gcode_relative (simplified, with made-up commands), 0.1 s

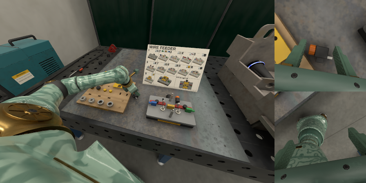R 334 -195 333, 0 0 -100, 0 -100 0, 110. L 517 317 51, 48 -14 -87, -42 -90 -9, 56. Base. Head 35 44. Camera 147 47 493, 59 41 -70, 57 -82 0

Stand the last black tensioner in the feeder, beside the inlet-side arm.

T2 G91 G1 X-0.2 Y1.0 Z-0.5
